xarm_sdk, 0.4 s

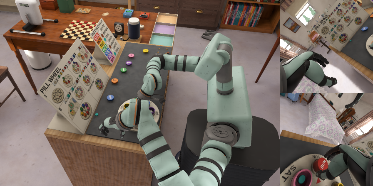R 476 99 59, 0 0 -100, 68 74 0, 44, tips 12 11 105, 17 68 105, 3 68 105. L 510 300 209, 0 0 -100, -100 7 0, 45, tips 13 -11 105, 18 -69 106, 3 -68 105. Camera 325 713 881, 15 -68 -72, -98 -22 1
right.set_servo_cartesian([475.6, 99.0, 59.1, 179.8, 0.1, 137.4])
right.set_gripper_position(467)
right.move_thumb(12.3, 11.2, 104.5)
right.move_index(17.3, 67.7, 105.3)
right.move_middle(3.0, 68.4, 105.2)
left.set_servo_cartesian([510.0, 300.2, 209.1, 179.8, -0.3, -94.1])
left.set_gripper_position(477)
left.move_thumb(12.6, -10.6, 104.7)
left.move_index(18.2, -68.5, 105.6)
left.move_middle(3.2, -68.3, 105.2)

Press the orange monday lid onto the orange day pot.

right.set_servo_cartesian([505.0, 59.7, 78.7, 179.9, 0.1, 129.0])
right.set_gripper_position(498)
right.move_thumb(12.4, 9.1, 104.5)
right.move_index(17.2, 69.0, 105.3)
right.move_middle(3.0, 68.6, 105.2)
left.set_servo_cartesian([510.0, 300.1, 209.1, 179.8, -0.2, -94.1])
left.set_gripper_position(481)
left.move_thumb(12.7, -9.9, 104.7)
left.move_index(18.2, -68.7, 105.6)
left.move_middle(3.2, -68.7, 106.0)
